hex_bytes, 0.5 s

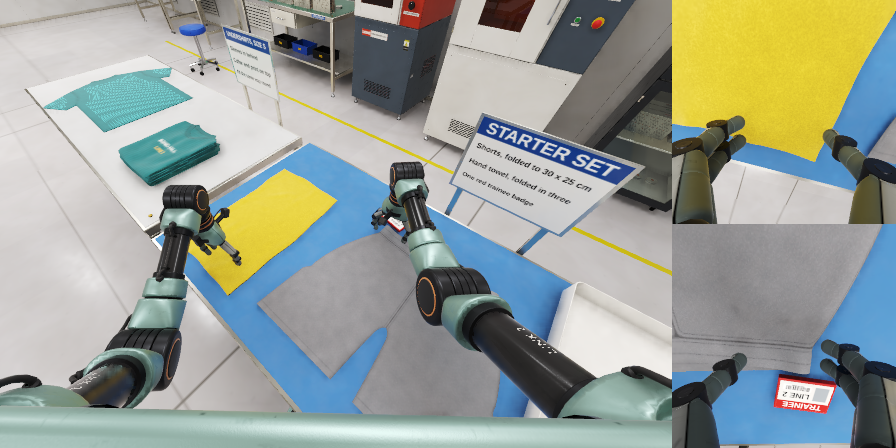R 178 658 491, 0 100 0, -77 0 63, 81, tips 0 -50 146, 12 48 146, -12 48 146. L -335 647 395, 0 100 0, 90 -1 -43, 85, tips 0 52 146, 12 -50 147, -12 -50 146. Base. Head 1 51. Camera 714, 0 78 62, 100 0 0

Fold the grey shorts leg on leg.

78381082F8088058377D780082F8008007A67FF8007A67FF7C97B386C80C7E899C75F8007D580080085B7FF80085B7FF800800800800800
